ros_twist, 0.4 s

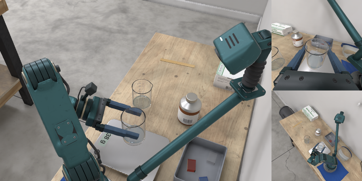R 130 -176 133, -42 -84 -33, -89 45 -1, 72. Camera -329 -17 773, 65 -23 -72, -35 -94 -2

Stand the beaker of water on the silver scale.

twist: {linear: {x: -0.012, y: -0.001, z: -0.077}, angular: {x: -0.01, y: 0.00, z: -0.07}}
gripper: {position: 0.058}
